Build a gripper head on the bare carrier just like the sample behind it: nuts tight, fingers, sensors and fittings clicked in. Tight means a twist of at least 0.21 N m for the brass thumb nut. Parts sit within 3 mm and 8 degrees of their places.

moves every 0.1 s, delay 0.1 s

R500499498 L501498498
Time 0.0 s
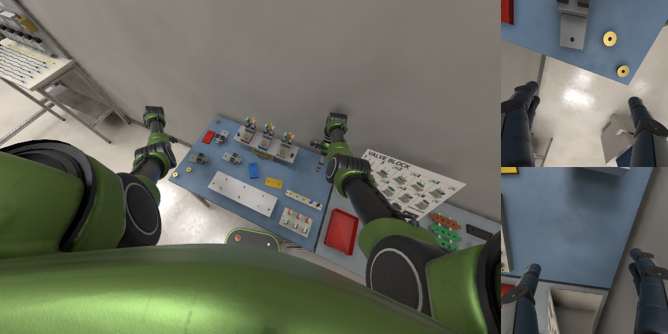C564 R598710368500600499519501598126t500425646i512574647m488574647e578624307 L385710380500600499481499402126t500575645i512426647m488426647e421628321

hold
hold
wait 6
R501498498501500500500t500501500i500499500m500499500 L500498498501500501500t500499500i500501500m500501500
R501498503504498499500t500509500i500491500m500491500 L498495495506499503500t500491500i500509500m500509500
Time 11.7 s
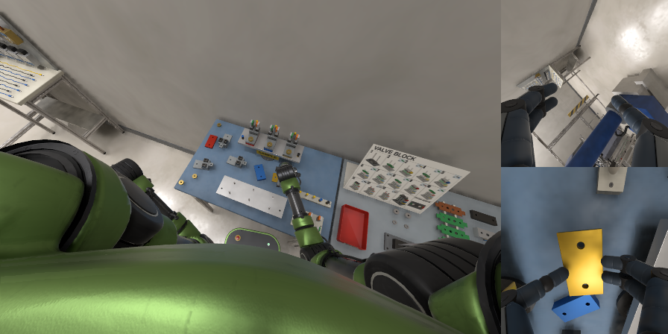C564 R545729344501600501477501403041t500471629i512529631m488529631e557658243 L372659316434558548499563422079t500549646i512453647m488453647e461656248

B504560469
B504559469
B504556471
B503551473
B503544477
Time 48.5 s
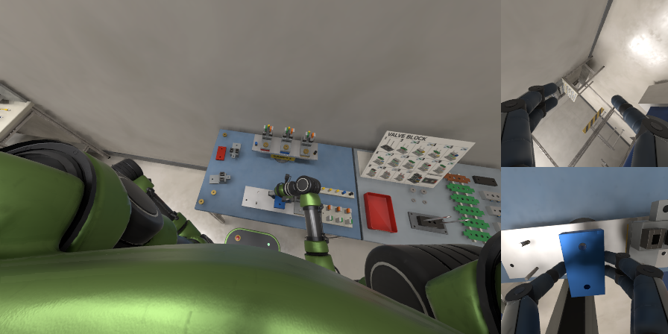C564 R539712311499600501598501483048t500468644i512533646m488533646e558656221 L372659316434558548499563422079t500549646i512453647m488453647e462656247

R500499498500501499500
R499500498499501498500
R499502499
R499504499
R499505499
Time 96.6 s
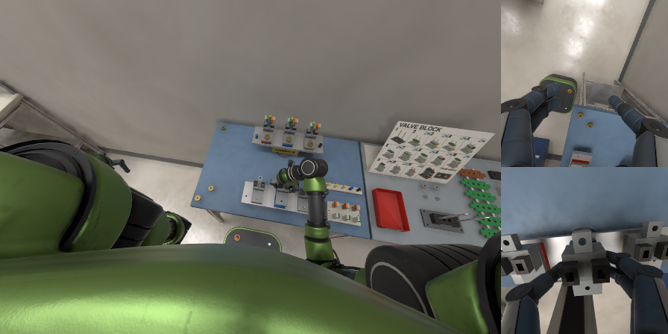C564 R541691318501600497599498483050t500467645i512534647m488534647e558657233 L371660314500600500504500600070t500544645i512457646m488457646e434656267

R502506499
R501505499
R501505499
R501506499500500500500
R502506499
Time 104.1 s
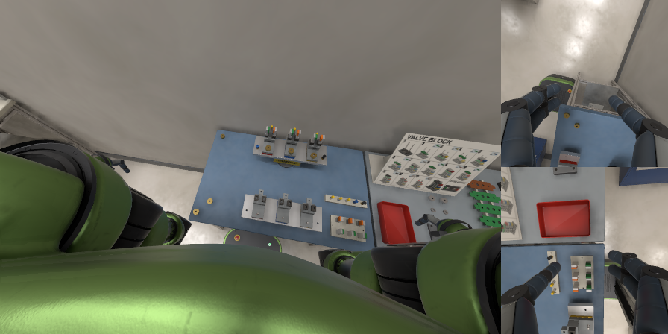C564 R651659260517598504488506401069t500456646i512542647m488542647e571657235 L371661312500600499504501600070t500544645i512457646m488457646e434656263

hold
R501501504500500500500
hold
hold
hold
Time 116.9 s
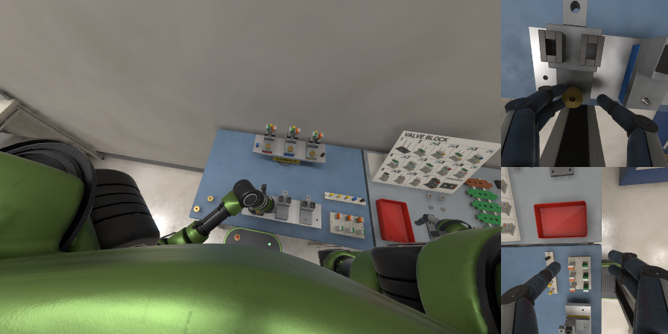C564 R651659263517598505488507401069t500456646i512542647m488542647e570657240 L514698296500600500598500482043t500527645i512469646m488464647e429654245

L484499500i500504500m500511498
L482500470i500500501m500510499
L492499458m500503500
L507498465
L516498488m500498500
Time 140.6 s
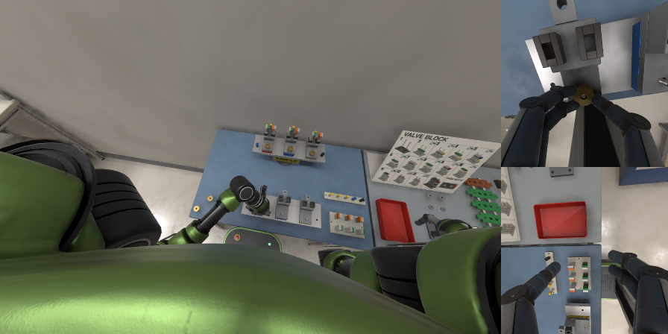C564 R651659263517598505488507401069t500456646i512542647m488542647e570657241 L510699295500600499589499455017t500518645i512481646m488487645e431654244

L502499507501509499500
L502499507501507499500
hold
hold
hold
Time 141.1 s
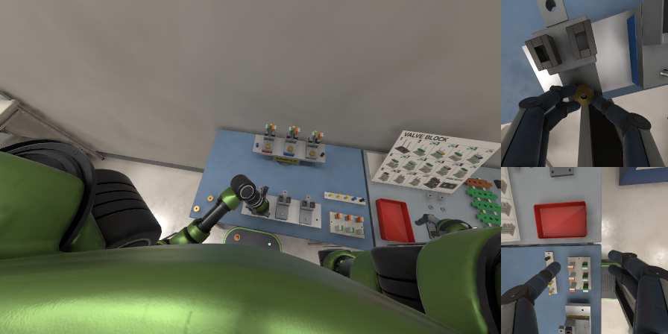C564 R651659263517598505488507401069t500456646i512542647m488542647e570657241 L510699294501600500585499447016t500518644i512481646m488488645e432655245

L503498508t500488496i500509497m500506498
L503497508t500501500i500501500m500500501
L502496508t500502500i500499500m500498500
Lt500502500i500498500m500497499
L502497505500501500500t500502500i500496500m500498499
L501497503t500506499i500492500m500491499
L500495501t500517500i500484500m500480500
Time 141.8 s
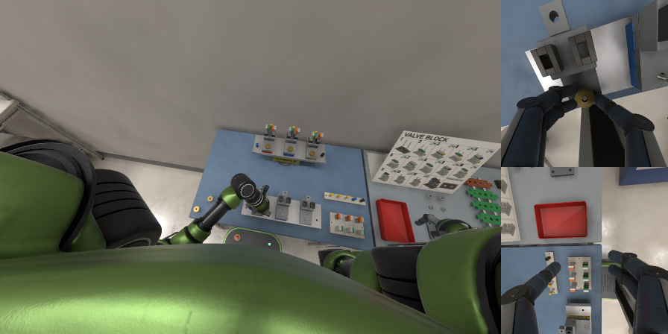C564 R651659263517598505488507401069t500456646i512542647m488542647e570657240 L510699295501600500585499447026t500523645i512478646m488482646e433655244

L499490499t500525500i500478500m500472500
L498477498t500518501m500478501
L499465498t500509500m500489501
L499464499
L500470500
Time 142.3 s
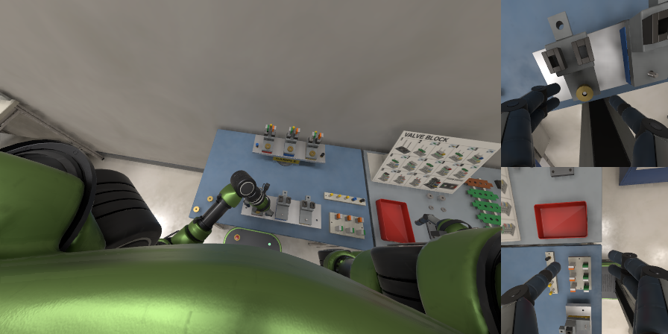C564 R651659263517598505488507401069t500456646i512542647m488542647e570657240 L510692295501600500585499447074t500546646i512456646m488455646e434655246

L500482500
hold
L499497499
hold
hold
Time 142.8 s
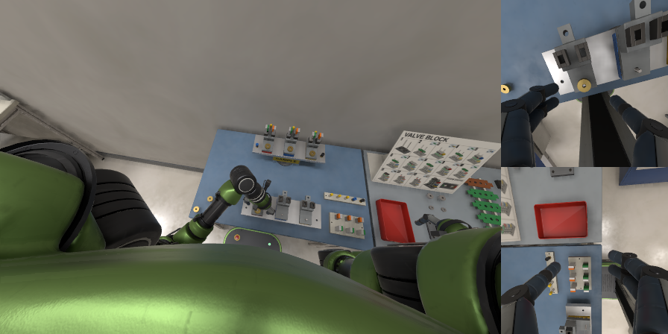C564 R651659263517598505488507401069t500456646i512542647m488542647e570657240 L510684295501600500585499447075t500546645i512455646m488455647e435656247

hold
R499497499 L499498500
R499491499e500492500 L499492500e500492500
R499482499e500483500 L499483500e500483500
R499473500e501476500 L499474499e500476500
R499469500e503474500 L499469499e501474501
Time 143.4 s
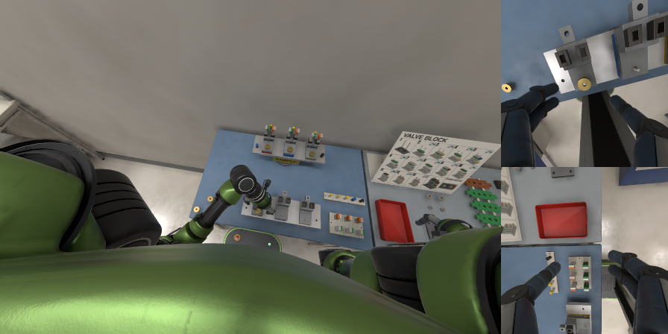C564 R651659262517598505488507401069t500456646i512542647m488542647e570657240 L510683295501600500585499447075t500546645i512455646m488455647e436656247

R499469499e503474500 L499469499e501474501
R499472499e501474500 L499472499e501474501
R499474499e500474500 L499474499e500474500
R499476499e498475500 L499477499e499474499
R499482499e495477500 L499483500e498476498
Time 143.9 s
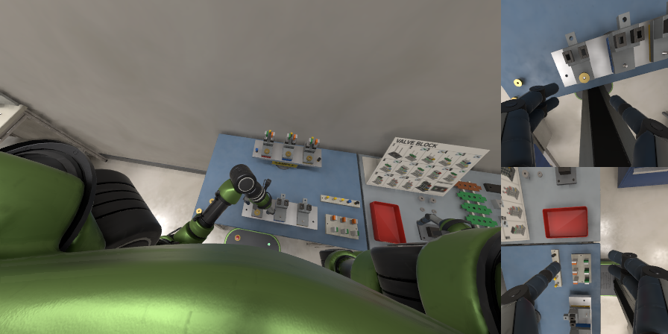C564 R651658263517598505488507401069t500456646i512542647m488542647e571657240 L510682295501600500585499447075t500546645i512455646m488455647e436656248

hold
hold
R498499500
hold
hold
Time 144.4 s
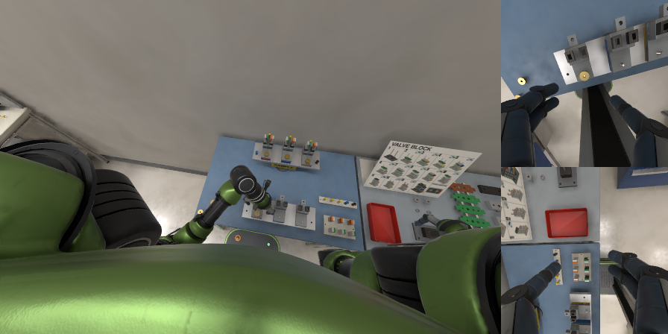C564 R651660262517598505488507401069t500456646i512542647m488542647e570657240 L510684295501600500585499447075t500546645i512455646m488455647e436656247

L499499499
hold
B497496500
B490488500
B482478500
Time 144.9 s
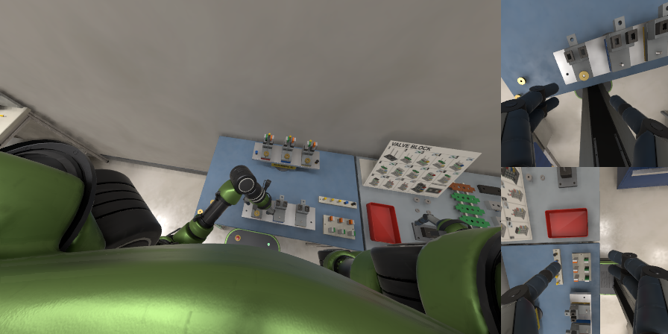C564 R651659262517598505488507401069t500456646i512542647m488542647e570657239 L511684295501600500585499447075t500546645i512455646m488455647e436656247

B475468501
B469461501
B464455501
B461452500
B460451501
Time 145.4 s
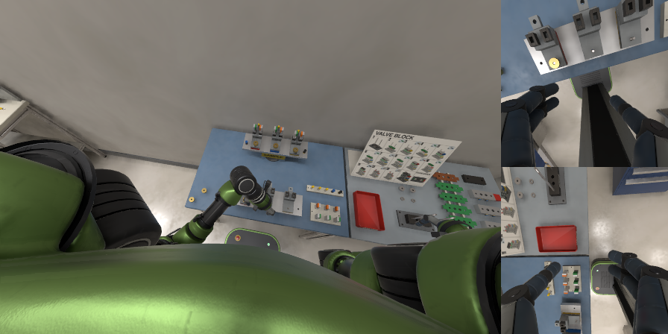C564 R651659262517598505488507401069t500456646i512542647m488542647e568657242 L510684295501600500584499447075t500546645i512455646m488455647e433656250

B462453501
B465457501
B470463500
B476470500
B483478500
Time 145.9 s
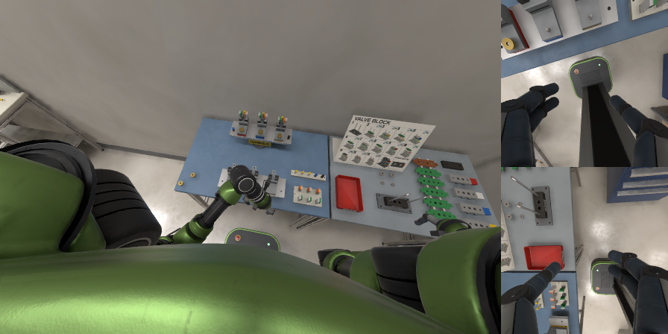C564 R650660263517598505488507401069t500456646i512542647m488542647e567657243 L509684296500600500585500447075t500546645i512455646m488455647e433656250

B490488500
hold
hold
hold
hold
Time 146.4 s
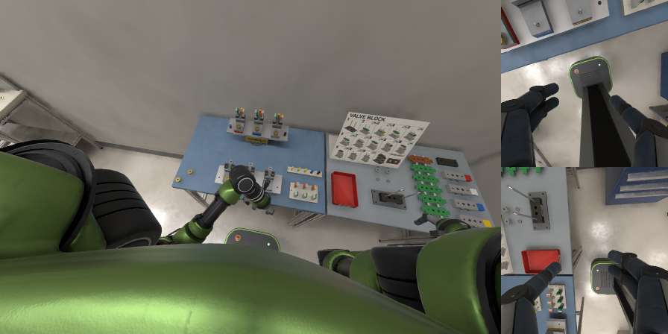C564 R650659263517598505488507401069t500456646i512542647m488542647e569657240 L510684295501600500585499447075t500546645i512455646m488455647e435656247

hold
hold
hold
hold
hold
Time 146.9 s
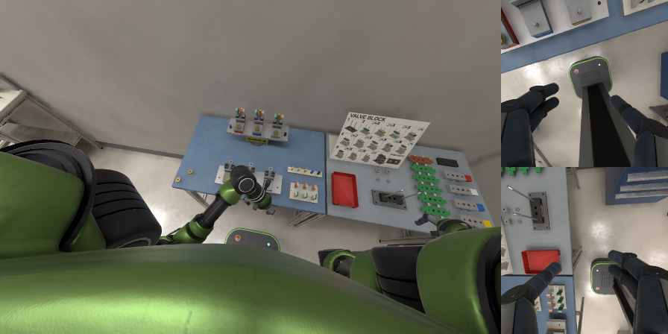C564 R650660263517598505488507401069t500456646i512542647m488542647e569657240 L510684295501600500585500447075t500546645i512455646m488455647e435656248

hold
L477510514500498500500
L456519527500496500500
L440525537500494500500
L437525540500493500500
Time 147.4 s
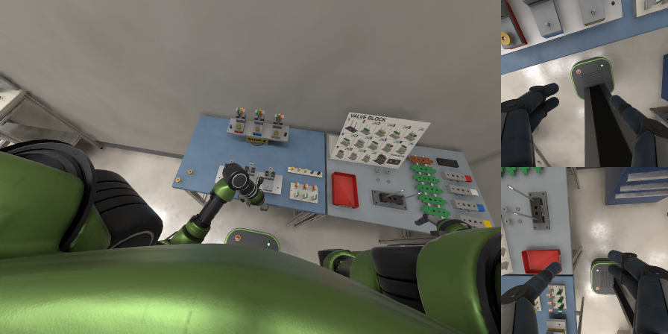C564 R651659263517598505488507401069t500456646i512542647m488542647e570657240 L501688301501600500586499449075t500547645i512455646m488455647e435655244

L435524542500493500500
L434524543501493501500
L433525542502491501500
L434527539502489502500
L435528539503487502500
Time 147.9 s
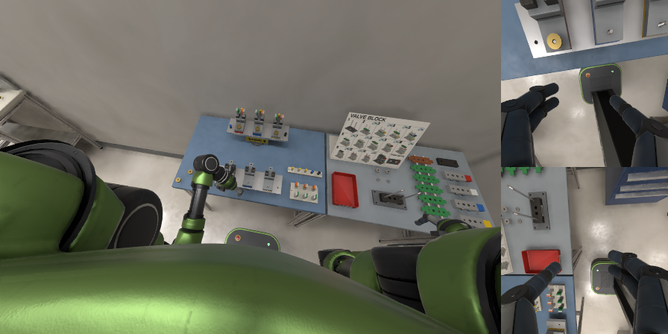C564 R651659263517598505488507401069t500456646i512542647m488542647e570657240 L474699319502600500591498459075t500547645i512455646m488455647e446655240

L436528539503488503500
L437527540503489503500
L437527540503491503500
L437526541502493502500
L436526542
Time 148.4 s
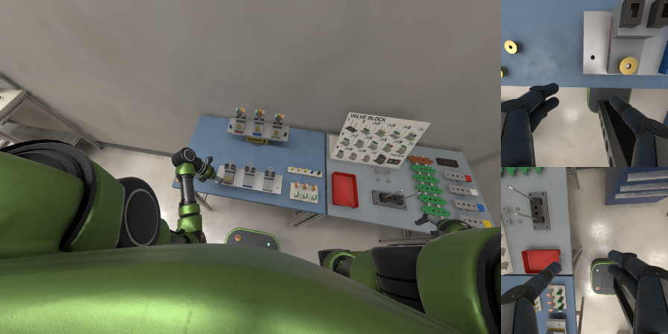C564 R651659263517598505488507401069t500456646i512542647m488542647e570657240 L446711337499600504597501475075t500547645i512455646m488455647e451657252

L436525542499498500500
L435525541498499500500
L434525540497498499500
L435527537498497499500
L448529529
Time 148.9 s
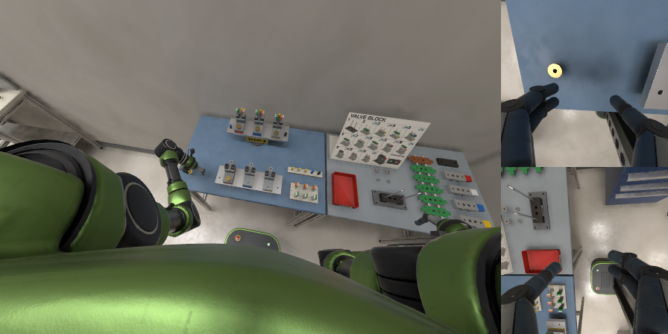C564 R651659262517598505488507401069t500456646i512542647m488542647e570657240 L419722354501600501598499479075t500547645i512455646m488455647e441656277

L466530520500498500500
L484525511
L495517505500499501500
L499509501
hold
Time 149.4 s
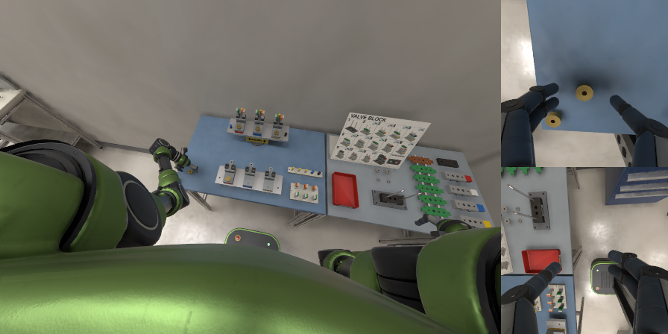C564 R651659262517598505488507401069t500456646i512542647m488542647e570657239 L407733362501600500598499481075t500547645i512455646m488455647e431650293

hold
hold
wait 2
L501499499
hold
hold
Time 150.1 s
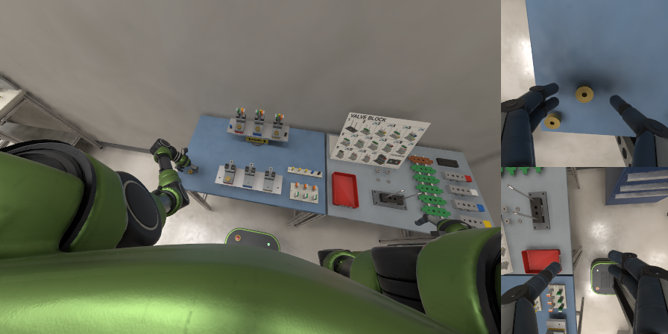C564 R651659262517598505488507401069t500456646i512542647m488542647e570657240 L407734362501600500598499481075t500547645i512455646m488455647e430649293

hold
hold
L501504498t500491500i500509500m500508500
L502509497t500488500i500512500m500512500
L502512498t500488500i500512500m500512500
L501511499t500488500i500512500m500512500
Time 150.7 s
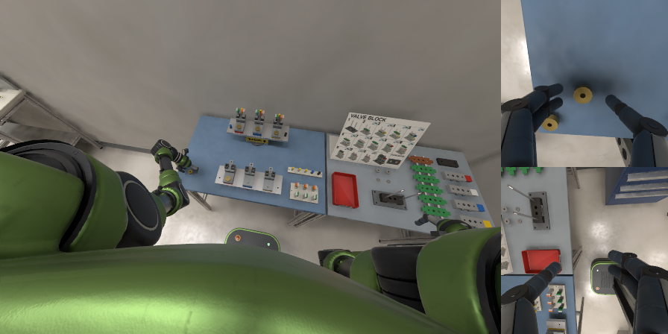C564 R651659262517598505488507401069t500456646i512542647m488542647e570657240 L408736361501600500598499481058t500538645i512463646m488463647e430649293

L500507499t500488500i500512500m500512500
Lt500488500i500512500m500512500
Lt500488500i500512500m500513500
Lt500488500i500512500m500513500
Lt500498499i500501499m500502499
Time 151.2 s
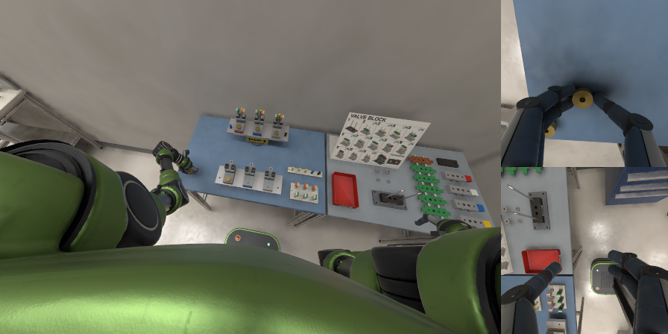C564 R651659262517598505488507401069t500456646i512542647m488542647e570657239 L408739361501600500598499481024t500520646i512480647m488479647e430649294

Lt500495497i500503498m500505497
Lt500490495i500506497m500508496
Lt500488495i500508497m500510496
Li500508498m500510497
hold
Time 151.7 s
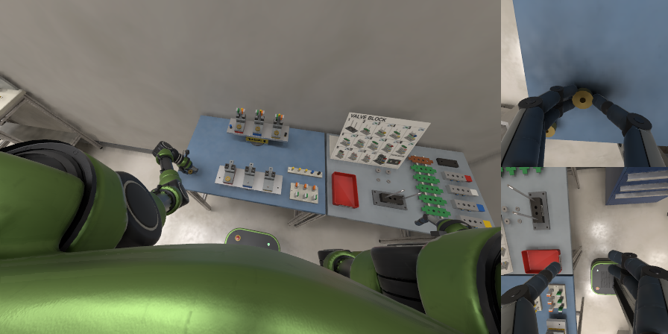C564 R651659262517598505488507401069t500456646i512542647m488542647e570657239 L408739361501600500598499481020t500518644i512481646m488480646e430649294

L508489496501499500500t500490497
L523471491501497500500
L543460486500495500500
L560459481500493500500
L572465479500492500500
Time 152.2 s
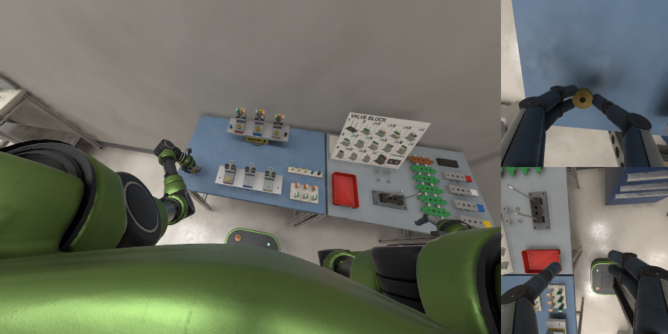C564 R651659262517598505488507401069t500456646i512542647m488542647e570657239 L417729358501600500599499485020t500518644i512481646m488480646e436653286

L577470478500491500500
L578473479500490499500
L576475479500490499500
L576475479500490499500
L576474479500491499500
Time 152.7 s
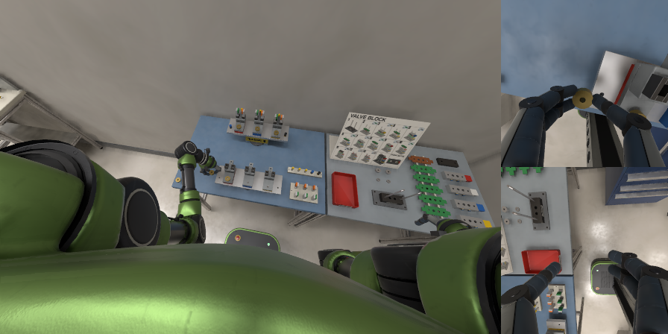C564 R651659262517598505488507401069t500456646i512542647m488542647e570657240 L449717350499600500600501499020t500518644i512481646m488480646e448657266

L577474480500491499500
L576476481500491498500
L576479480500490498500
L575480479501490498500
L564490480501492499500
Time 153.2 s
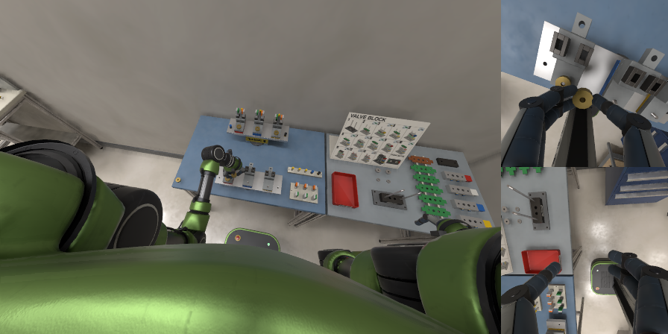C564 R651659263517598505488507401069t500456646i512542647m488542647e570657240 L482707342499600500599501513020t500518644i512481646m488480646e448658255

L544508484500494499500
L524521490
L509523495
L502516498
L499510499
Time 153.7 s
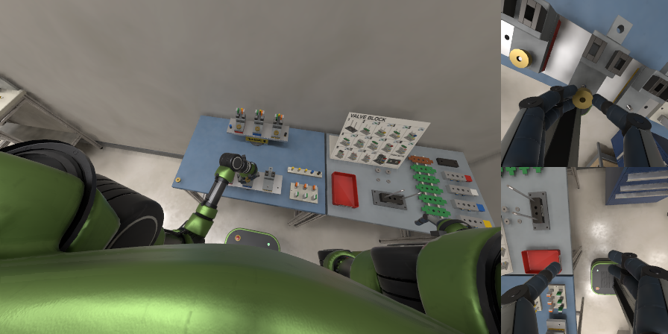C564 R651659263517598505488507401069t500456646i512542647m488542647e570657240 L497711337499600500598501520020t500518644i512481646m488480646e446657254

L499506499501500499500
hold
hold
hold
hold
hold
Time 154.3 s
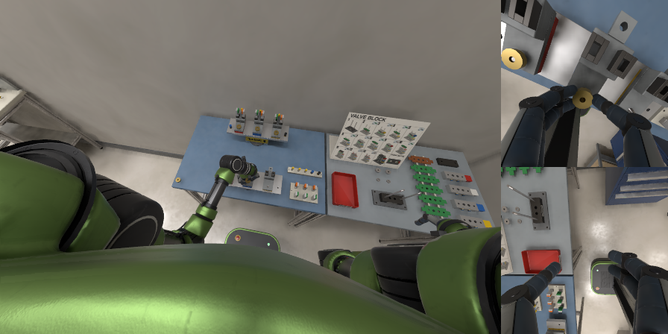C564 R651659263517598505488507401069t500456646i512542647m488542647e570657240 L497713337500600501598499520020t500518644i512481646m488480646e446657253

L498499499
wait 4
L498500499499500500500
L498501499
L498503499499500501500
L499505500500501501500
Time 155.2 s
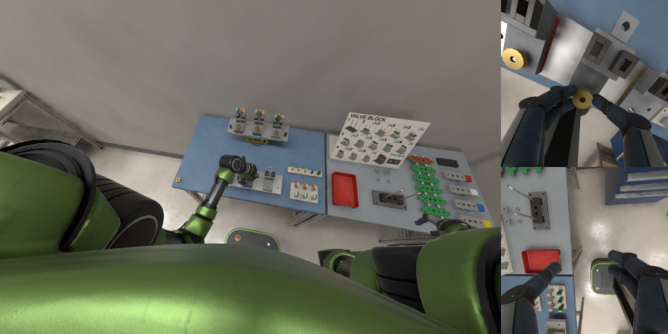C564 R651659263517598505488507401069t500456646i512542647m488542647e570657240 L497713337500600500598500520020t500518644i512481646m488480646e446657253

L499506500500507500500
L499505500500514500500
L499504499500519500500
L499503498500520500500
L498503499500521500500
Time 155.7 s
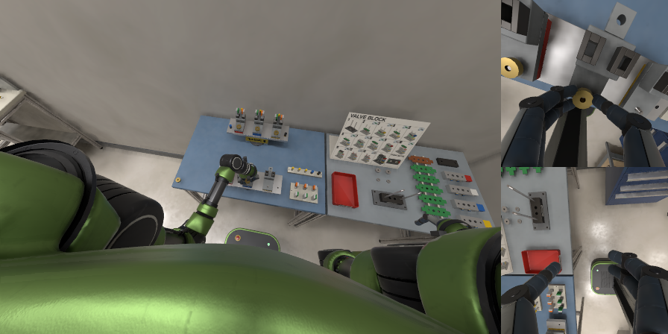C564 R651659263517598505488507401069t500456646i512542647m488542647e570657240 L497716337499600500600501507020t500518644i512482646m488481646e447658256

L498502499500520500500
L498501500500514500500
hold
hold
hold
